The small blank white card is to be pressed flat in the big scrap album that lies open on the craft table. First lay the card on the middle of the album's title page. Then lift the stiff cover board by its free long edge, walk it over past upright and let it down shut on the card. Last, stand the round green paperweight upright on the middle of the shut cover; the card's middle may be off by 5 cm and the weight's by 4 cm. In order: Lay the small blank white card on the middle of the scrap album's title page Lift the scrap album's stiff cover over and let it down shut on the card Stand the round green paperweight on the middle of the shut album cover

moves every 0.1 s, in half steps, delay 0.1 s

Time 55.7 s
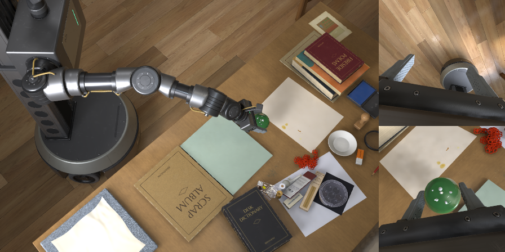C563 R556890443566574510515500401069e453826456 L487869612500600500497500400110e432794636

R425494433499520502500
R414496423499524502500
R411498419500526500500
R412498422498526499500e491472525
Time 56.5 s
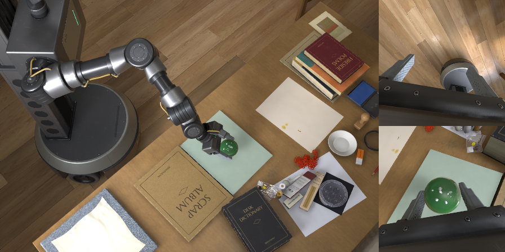C563 R524889414566574489483500401069e449813472 L487869612500600500497500400110e432794636

R410498421499526502500
R410498421499526502500
R409498420500526500500
R412500422500524500500
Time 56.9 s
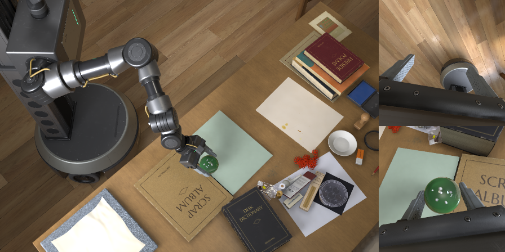C563 R505889398562574476465500406069e449809469 L487869612500600500497500400110e432794636

R417504427500522500500
R429514438500518500500
R446526456500512500500
R467530473e506516472
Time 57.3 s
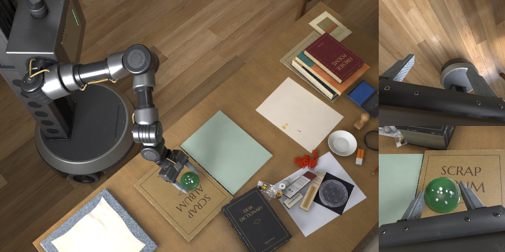C563 R489890384559574468451500413069e450809461 L487869612500600500497500400110e432794636

R484526487e505514482
R493518496e503512490
R499508502e502508496
R499502502e501504503
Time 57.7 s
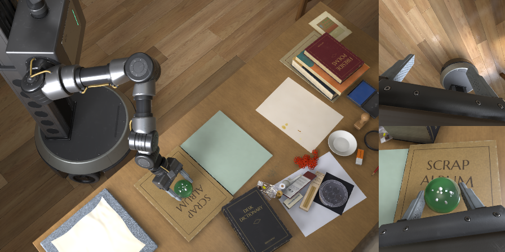C563 R483897379557574465448500414069e451812456 L487869612500600500497500400110e432794636

Re500500500
hold
hold
R500502500500500500525
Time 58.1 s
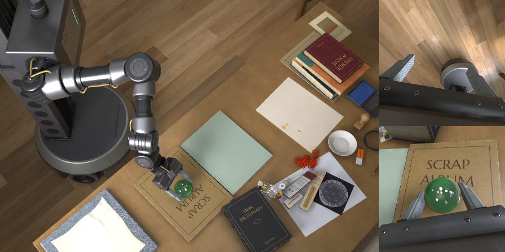C563 R483897379557574465448500414069e451813457 L487869612500600500497500400110e432794636

hold
hold
hold
hold
hold
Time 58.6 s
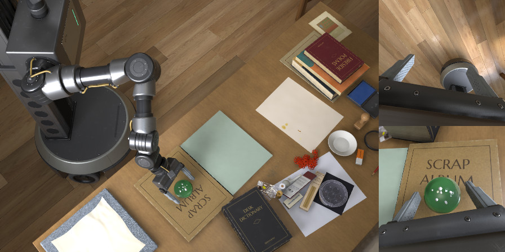C563 R483897379557574465448500414094e451813457 L487869612500600500497500400110e432794636

R499498502
R494492503
R487482507
R480466512
R471452516
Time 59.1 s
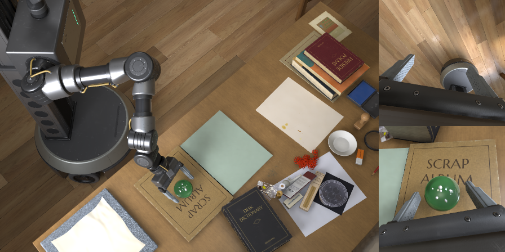C563 R482896380557574465448500414094e450811457 L487869612500600500497500400110e432794636

R467440519
R466430521
R467420519
R471418516e465424515
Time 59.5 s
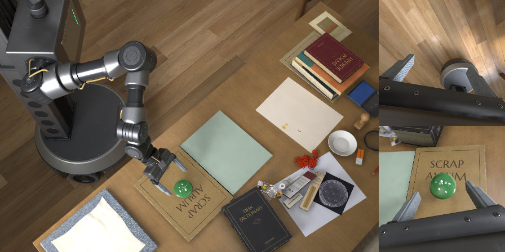C563 R475883384557574465448499414094e447801461 L487869612500600500497500400110e432794636

R477434513
R484454509
R491480504
hold
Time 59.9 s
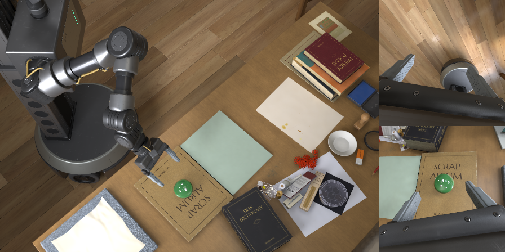C563 R470870387558574465448500414094e441789464 L487869612500600500497500400110e432794636

R501500498
hold
hold
hold
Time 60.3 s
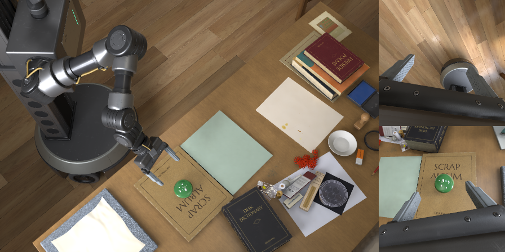C563 R470869387557574465448500414094e440788464 L487869612500600500497500400110e432794636

hold
hold
hold
hold
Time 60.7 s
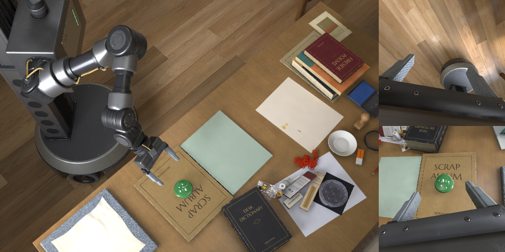C563 R470869387557574465448500414094e440788464 L487869612500600500497500400110e432794636

hold
hold
hold
hold
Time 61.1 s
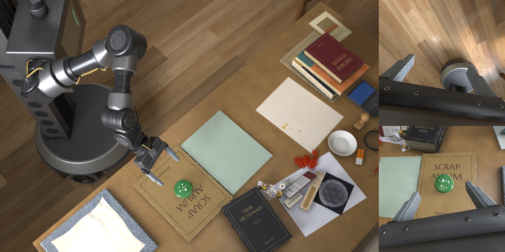C563 R470869387557574465448500414094e440788464 L487869612500600500497500400110e432794636

done
